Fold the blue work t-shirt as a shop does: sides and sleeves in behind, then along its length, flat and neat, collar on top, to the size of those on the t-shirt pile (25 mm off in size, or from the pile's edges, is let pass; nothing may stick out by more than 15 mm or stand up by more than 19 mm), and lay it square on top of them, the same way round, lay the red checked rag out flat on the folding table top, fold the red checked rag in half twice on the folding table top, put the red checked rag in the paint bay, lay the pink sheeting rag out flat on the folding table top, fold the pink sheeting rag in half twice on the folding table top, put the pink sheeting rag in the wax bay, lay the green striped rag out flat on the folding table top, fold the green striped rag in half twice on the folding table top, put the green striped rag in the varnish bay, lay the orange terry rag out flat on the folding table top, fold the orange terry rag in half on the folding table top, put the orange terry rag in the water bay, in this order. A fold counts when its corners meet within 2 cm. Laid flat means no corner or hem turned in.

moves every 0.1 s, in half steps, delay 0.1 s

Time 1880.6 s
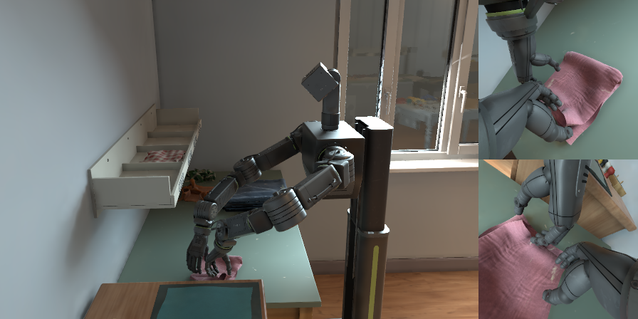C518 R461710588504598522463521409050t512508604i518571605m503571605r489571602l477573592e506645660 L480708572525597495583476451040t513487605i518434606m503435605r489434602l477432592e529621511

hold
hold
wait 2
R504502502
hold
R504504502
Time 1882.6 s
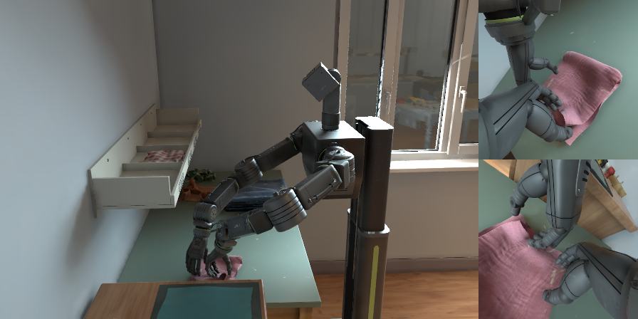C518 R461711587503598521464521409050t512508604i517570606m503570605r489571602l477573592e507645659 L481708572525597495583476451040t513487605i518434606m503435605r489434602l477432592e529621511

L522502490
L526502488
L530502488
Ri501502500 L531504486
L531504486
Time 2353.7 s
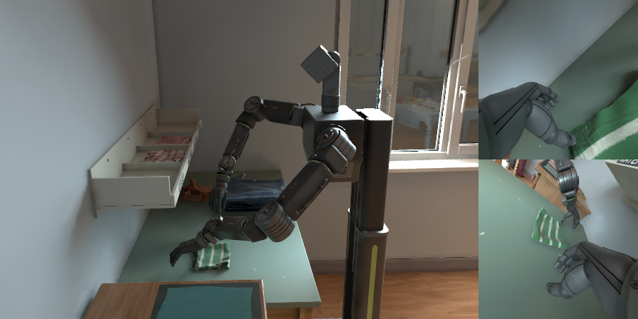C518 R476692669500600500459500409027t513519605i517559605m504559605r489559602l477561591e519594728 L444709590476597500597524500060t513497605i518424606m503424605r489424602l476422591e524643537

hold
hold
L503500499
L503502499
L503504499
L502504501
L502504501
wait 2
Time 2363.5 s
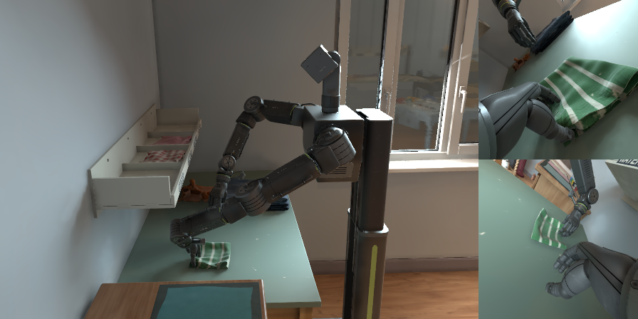C518 R476692669500600500459500409027t513519605i517559605m504559605r489559602l477561591e519594728 L454713602506600501485502401062t513494606i518423606m503416605r489423602l476422590e509635566

Lt500505499r500502500
L506500496
L506496496l500501500
L506490496t500501500r500501500
L505478498499498502500
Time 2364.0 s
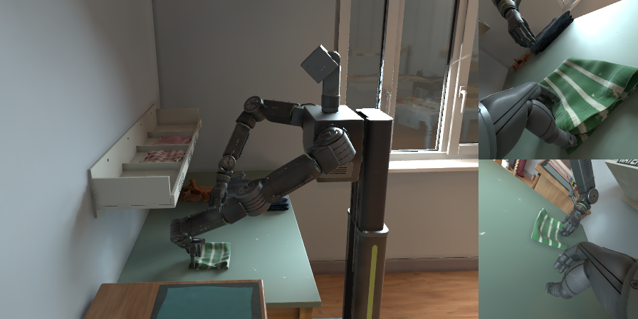C518 R476692669500600500459500409027t513519605i517559605m504559605r489559602l477561591e519594728 L454712602506600501485502401067t513499605i518422605m503417605r489424602l477425592e509635564

L505468498499496502500
L506462496499488502500l500498499
L510464493498478504500t500505500i500495500m500497500r500491500l499490496
L512470493500470504500
L512476493500466504500
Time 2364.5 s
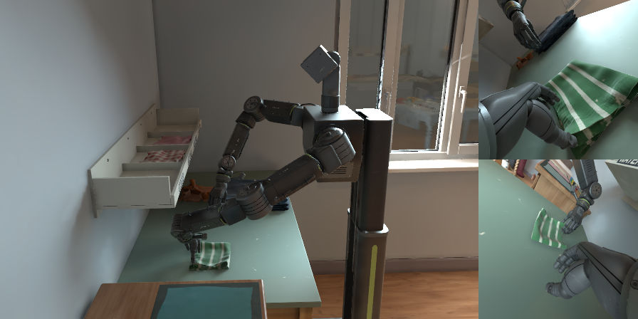C518 R476692669500600500459500409027t513519605i517559605m504559605r489559602l477561591e519594728 L454706601503600499495500400074t513503605i518418605m503417605r489418603l477420590e511632549

L512480493500464504500
L512484493500462504500
L514486493500462504500e512478450
L513488495500464504500
L513488495499464502500
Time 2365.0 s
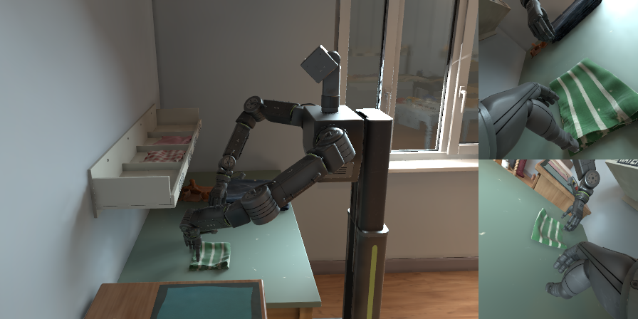C518 R476692669501600500459500409027t513519605i517559605m504559605r489559602l477561591e519594728 L456703600500600499522499402076t513505605i518417605m503416605r489416602l476418589e514628537

L514488493500464500500
L513486491500464500500
L513484491502464501500
L513484491502464501500
L515484492500464500500
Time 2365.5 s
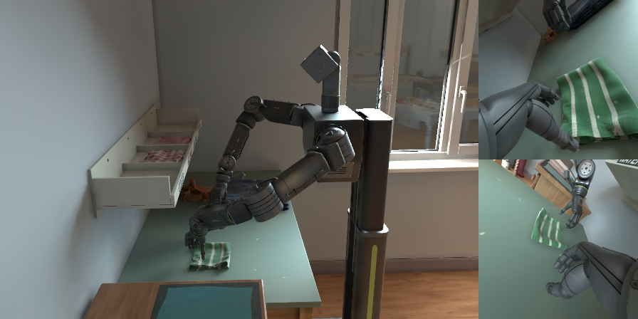C518 R476692669501600500459500409027t513519605i517559605m504559605r489559602l477561591e519594728 L458701598500600499544499410076t513505605i518417605m503416605r489416602l476417589e516622531

L516484494500464500500
L517484492500462500500
L517486492500462500500
L517486492500462500500
L515486492502462501500
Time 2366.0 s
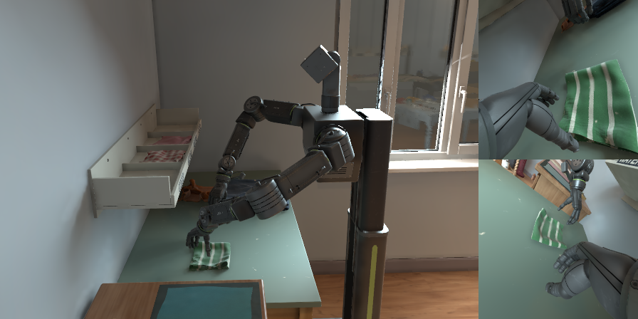C518 R476692669501600500459500409027t513519605i517559605m504559605r489559602l477561591e519594728 L461698596500600499566499425076t513505605i518417605m503416605r489416602l476417589e518620526

L514488493502464501500
L512490493502464501500e516516490
L514490493500464500500
L511490492500466500500
L511492492500468500500
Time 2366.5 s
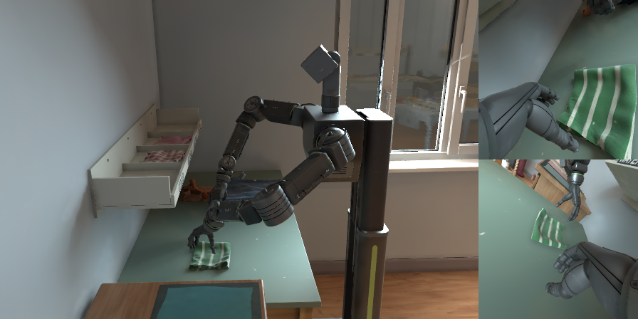C518 R476692669501600500459500409027t513519605i517559605m504559605r489559602l477561591e519594728 L463696594500600499583500445076t513505605i518417605m503416605r489416602l476417589e522624523

L509494495500476500500
L508496497500482500500
hold
hold
hold
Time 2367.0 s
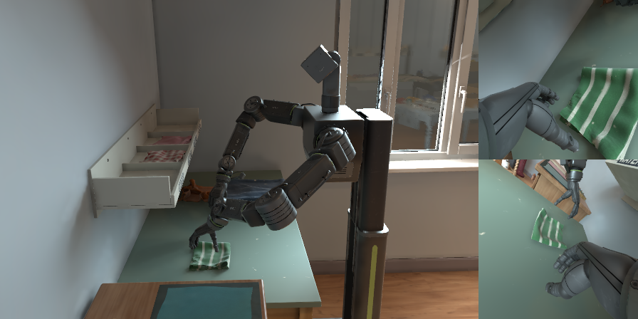C518 R476692669500600500459500409027t513519605i517559605m504559605r489559602l477561591e519594728 L465695593500600499590500457076t513505605i518417605m503416605r489416602l476417589e524626523

hold
Re503510504
Re508518511 L503498499
Re519532520 Le499500502
R503498499e528546526
Re533560529
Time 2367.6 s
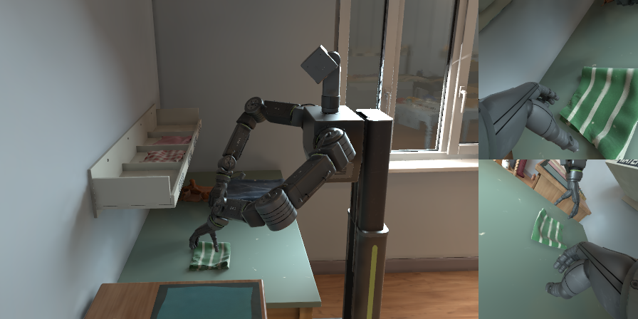C518 R476692669501600500460500409027t513519605i517559605m504559605r489559602l477561591e521598731 L465695593500600499590499457076t513505605i518417605m503416605r489416602l476417589e524626523

Re537568529
Re542568528
Re541572521
Re541570517
Re540574510
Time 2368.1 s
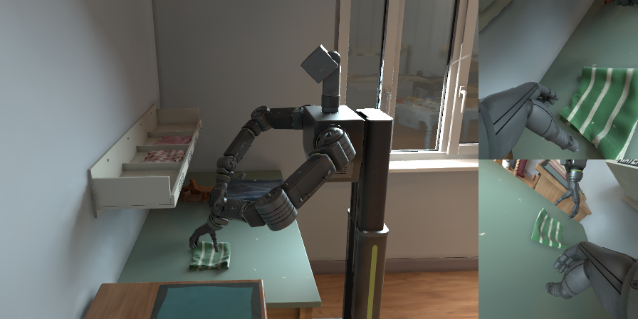C518 R477692669501600500459501409027t513519605i517559605m504559605r489559602l477561591e530612737 L465695593500600499590499457076t513505605i518417605m503416605r489416602l476417589e524626523

Re540574505
Re538574500
Re537572495
Re536576488
Re537578482
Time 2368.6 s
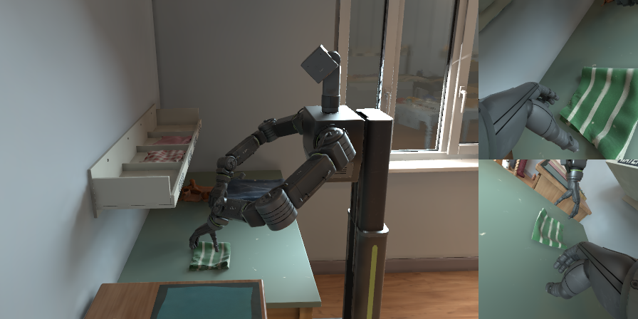C518 R477692669501600500459501409027t513519605i517559605m504559605r489559602l477561591e538627737 L465695593500600499590499457076t513505605i518417605m503416605r489416602l476417589e524626523

Re538580476
R500498500e538582467
Re537586458
Re537588449
Rr500501500l500501500e535588439 Li500501500m500501500l500501501
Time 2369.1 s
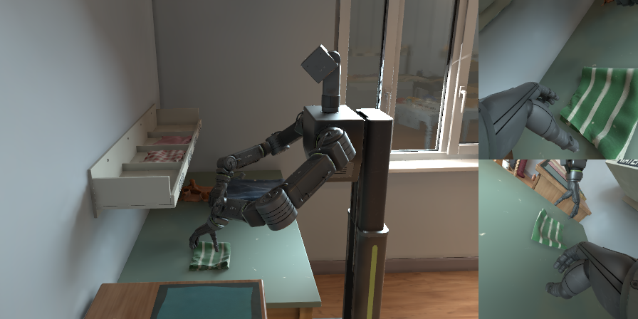C518 R476692669501600500460500409027t513520605i517559605m504559605r489559602l477561591e546643730 L465695593500600499590499457076t513505605i518417605m503416605r489416602l476417589e524626523

R503498504502502501500t500494499i500506500m500506500r500506500l500506500e529570447 L503500504500498500500t500495500i500506500m500506500r500506500l500505502
R502496505499506502500t500488499i500512500m500512500r500511500l500512500 L503504508t500492500i500507500l500503501
R502492510498512504500t500483500i500516500m500516500r500513500l500513500 L504508515500496500500t500495501i500502501m500501500r500506500l500502501
R503490517496518505500t500482500i500518500m500518500r500515500l500514498 L502512523499494502500t500501499i500501500m500502500r500501500l500503501
R504488524493524506500t500482500i500517500m500518500r500518500l500513496 L504516530499492502500t500499499i500503500m500505500r500504500
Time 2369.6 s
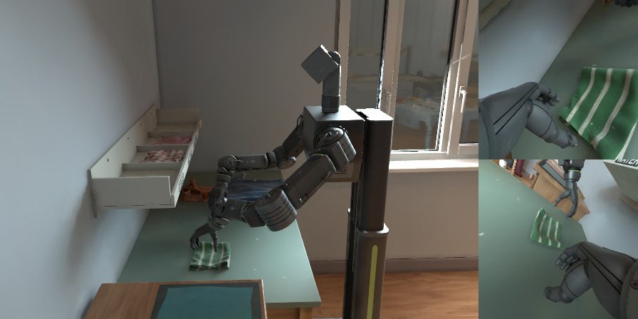C518 R477691670500600499456499410054t513507604i517572605m504572605r489571602l477574592e552652725 L465696595500600499591499459065t513499605i518422606m503421605r489422602l476421590e523627524

R506486529491530505500r500512500l500510496 L505520536502490501500t500500499i500501499m500505500
R507484532490532507500r500509499l500507497 L506522538502492501500t500497500i500503500m500504500
R506482534489534508500i500501500 L506522538502492501500t500495500i500501500
R508484535490534511500t500499500 L505522536t500499500i500500499
R508486535490534511500r500501500e554506507 L507520532500496500500t500498500i500501500m500501500
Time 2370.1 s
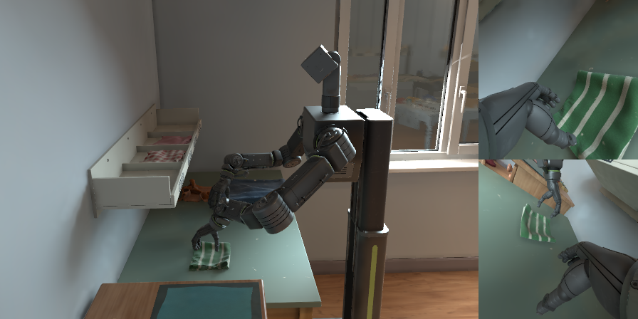C518 R477688677494600493436490424081t513492604i518587605m504588605r489588602l477586587e561652729 L466701603500600500594500465057t513495605i518425605m503426605r489426602l476424591e521633531

R511486534490532513500e557510500 L508518530t500490500i500506500m500503500
R513486533488532512500e560518490 L509518528t500499500i500502500m500500499
R513486533489532515500e563526479 L509516528m500499500
R513486533489532515500e565536464 L508514526
R512488530490532517500e565542451 L507514523
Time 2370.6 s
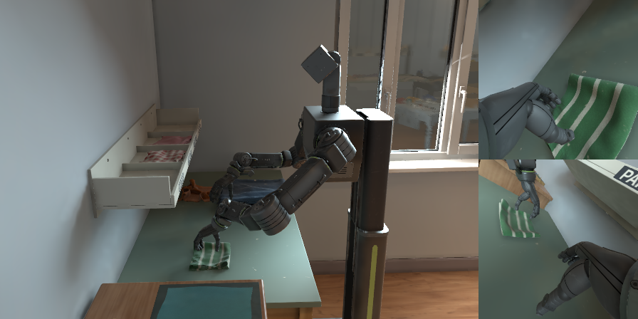C518 R479685684482598487422478442081t513491604i518587605m504588605r489588602l477587586e574655727 L467704609500600500594500465054t513494605i518427605m503426605r489426602l476424591e520637536

R513490528490532517500e564544439 L507516519i500499500
R513492528492532518500e560546429 L507516514
R514492526492532516500e555544420 L504516511
R512494526494532517500e549544410 L502518505
R511494523494532517500e543540403 L502518505
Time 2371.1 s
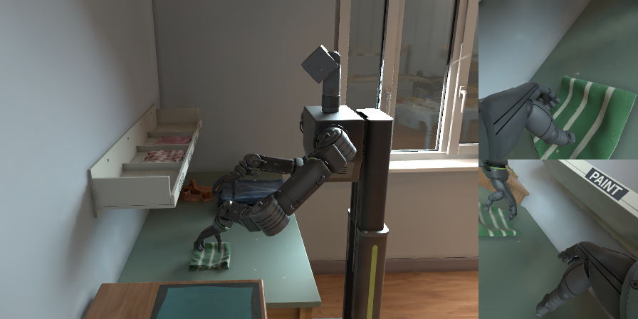C518 R481683689469594486415466461081t513491604i518587605m504588605r489588602l477587586e587664713 L467707612500600500594500465056t513494605i518426605m503426605r489426602l476424591e520639539

R510496520496528518500e535536402 L502518505
R509494518497526516500e528530403 L503516504
R509496513499520513500e519522421 L502512501
R507496510498516510500 L502508501
R504498506499510506500
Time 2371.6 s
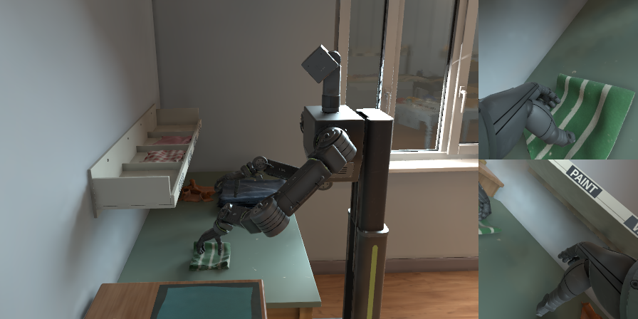C518 R482682693456589490413455478081t513491604i518587605m504588605r489588602l477587586e593670696 L467711613500600500594500465056t513494605i518426605m503426605r489426602l476424591e520641541

hold
hold
R503500499
hold
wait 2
L503500499
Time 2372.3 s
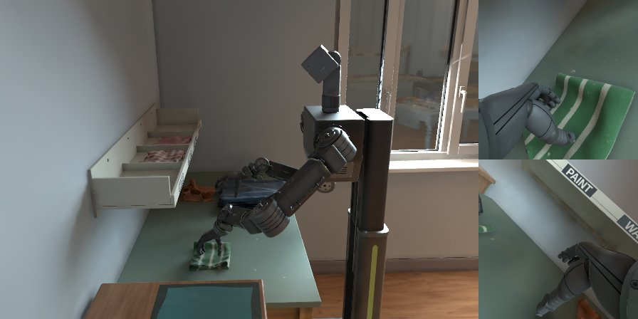C518 R482682694454588491414453481081t513491604i518587605m504588605r489588602l477587586e593670694 L467711613500600500594500465056t513494605i518426605m503426605r489426602l476424591e520641541

L503502499
L503504499
hold
L500502500
L500502500
L502504501
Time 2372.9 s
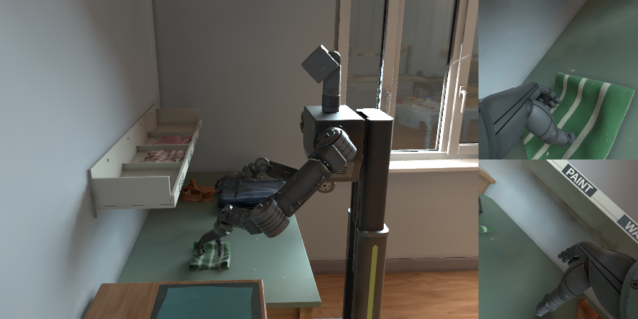C518 R482682694454588491414453481081t513491604i518587605m504588605r489588602l477587586e593670694 L467712613500600500594500465056t513494605i518426605m503426605r489426602l476424591e521641541

hold
L503502499
hold
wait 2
Lt500501500 B499500500
B491500500
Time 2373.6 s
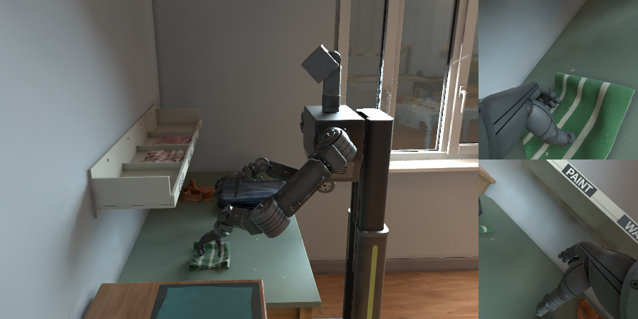C518 R482682694454588491414453481081t513491604i518587605m504588605r489588602l477587586e594670694 L467713613500600500594500465056t513495605i518426605m503426605r489426602l476424591e521641541

B479500500
B466500500
Lm501502500 B454500500
Li500501500 B445500500
B439500500
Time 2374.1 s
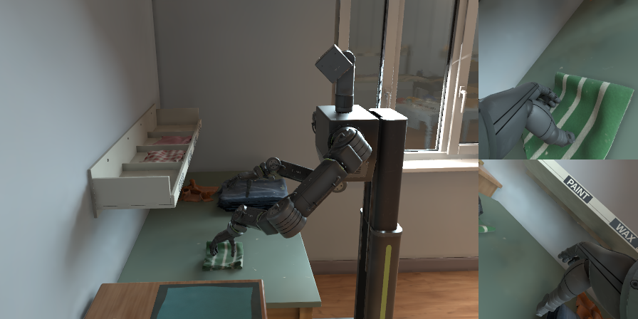C518 R505682694454588491414453481081t513491604i518587605m504588605r489588602l477587586e613670694 L490713613500600500594500465056t512495605i518426605m504426605r489426602l476424591e540641541

B436500500
B436500500
B440501499
Lm500501500 B446501499
B454500500
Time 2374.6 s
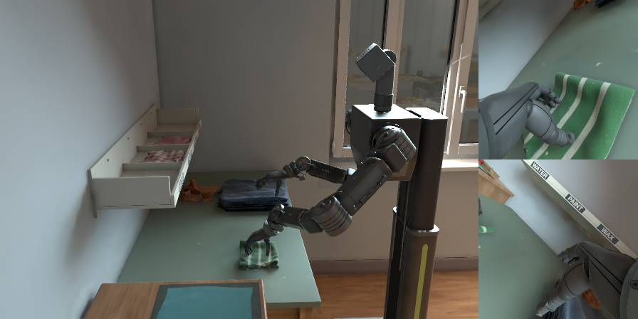C518 R534682694454588491414453481081t513491604i518587605m504588605r489588602l477587586e645670694 L519713613500600500594500465056t512495605i518427605m504427605r489426602l476424591e572641541

Lm499501500 B465500500
B478500500
hold
Lm500499500
hold
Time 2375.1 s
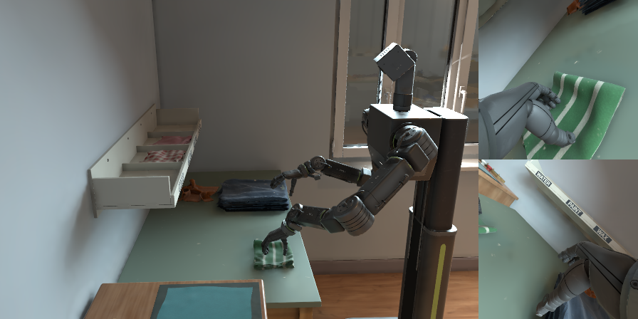C518 R544682694454588491414453481081t513491604i518587605m504588605r489588602l477587586e655670694 L529713613500600500594500465056t513496605i518427605m503428605r489426602l476424591e582641541

Lt500499500
hold
Li500499500
Lm500498501
Lt500499500
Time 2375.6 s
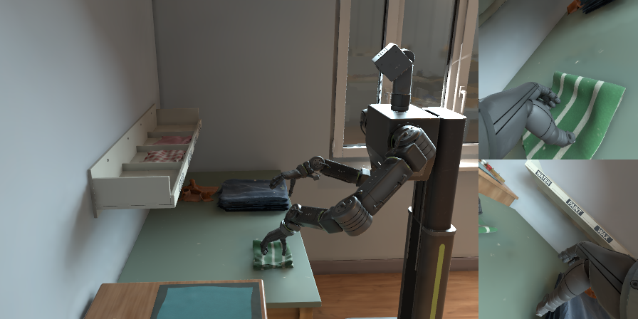C518 R544682694454588491414453481081t513491604i518587605m504588605r489588602l477587586e655670694 L529713613500600500594500465056t513495605i518426605m503426605r489426602l476424591e582641541

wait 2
L502498501
L505500503
L507502508
L514502513
L518502519
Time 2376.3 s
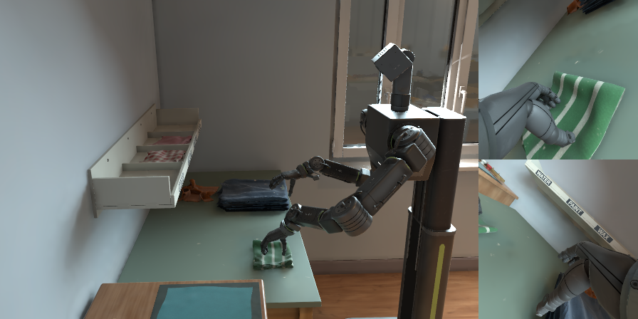C518 R544682694454588491414453481081t513491604i518587605m504588605r489588602l477587586e655670694 L530713614500600500594500465056t512494605i518426605m503426606r489426602l476424591e582642541

L524502524m501500500
L527502528t500501500
L528502531
L529502531m501501500
L530502534t501501500
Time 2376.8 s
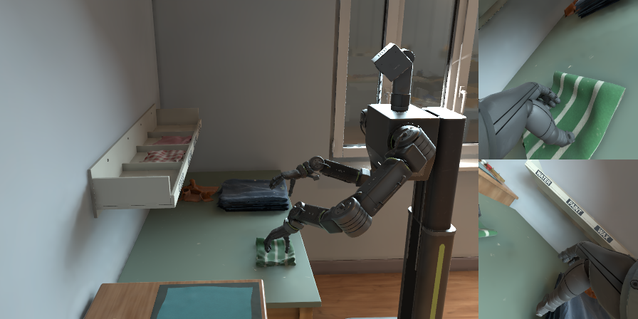C518 R544682694454588491414453481081t513491604i518587605m504588605r489588602l477587586e655670694 L535713619500600500594500465056t512494604i518426605m504426605r489426602l476424591e583644544

L531502532
L530502534m500501500
L529502531
L529502533t502501500
L531502532
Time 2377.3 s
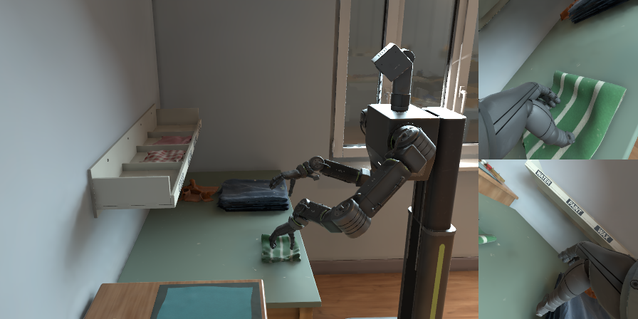C518 R544682694454588491414453481081t513491604i518587605m504588605r489588602l477587586e655670694 L540713625500600500594500465056t512495604i518426605m504426605r489426602l476424591e584647548

L531502532
L529502531
L529502533
L529502533
L531502532
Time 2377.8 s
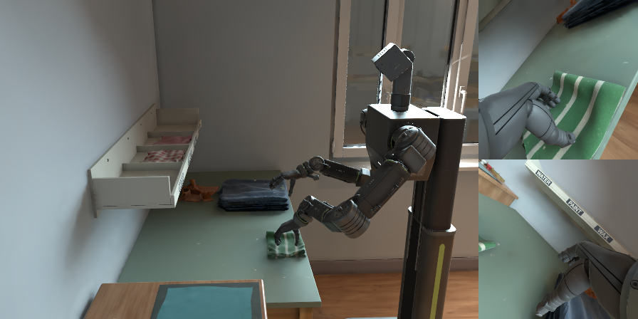C518 R544682694454588491414453481081t513491604i518587605m504588605r489588602l477587586e655670694 L546713633500600500594500465057t513495604i518426605m504426605r489426602l476424591e585650553

L531502532
L531502532
L531502532m500501501
L529502531i500500501
L529502531t501500500
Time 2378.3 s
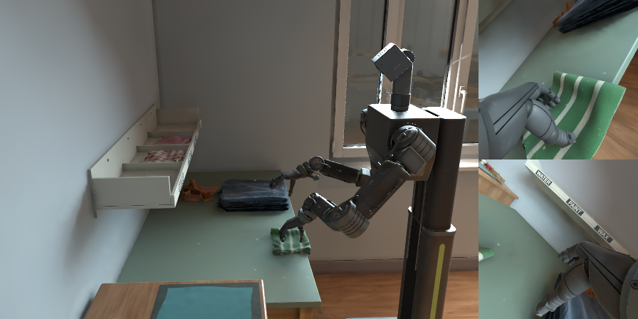C518 R544682694454588491414453481081t513491604i518587605m504588605r489588602l477587586e655670694 L551713640500600500594500465057t513495604i518426605m503427605r489426602l476424591e586653558

L527502528
L524502524i500500499
L520504518t499500500
L514502513i500500499
L510502507
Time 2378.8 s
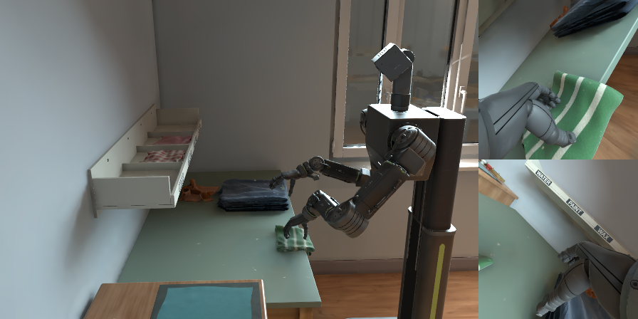C518 R544682694454588491414453481081t513491604i518587605m504588605r489588602l477587586e655670694 L555713644499600500594500465056t513495604i518426605m503427606r489426602l476424591e587655562

hold
hold
hold
L503494499
L503486499m500500499
L500470496
